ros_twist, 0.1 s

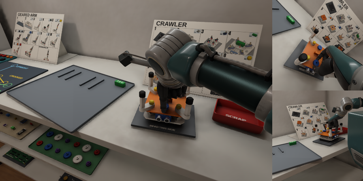R 518 -22 79, 0 -1 -100, 92 38 -1, 10, tips 16 29 124, 15 64 125, 6 44 67, -10 40 60, -21 40 54. Camera 171 -230 377, 62 59 -53, 68 -73 -1

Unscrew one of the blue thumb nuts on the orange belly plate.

twist: {linear: {x: 0.003, y: 0.006, z: 0.001}, angular: {x: 0.01, y: 0.00, z: 1.67}}
gripper: {position: 0.000}
thumb: {thumb_x: -0.007, thumb_y: -0.010, thumb_z: 0.001}
index: {index_x: 0.000, index_y: 0.000, index_z: 0.000}
middle: {middle_x: 0.000, middle_y: 0.000, middle_z: 0.000}
ring: {ring_x: 0.001, ring_y: 0.008, ring_z: -0.013}
little: {little_x: -0.003, little_y: 0.007, little_z: -0.010}
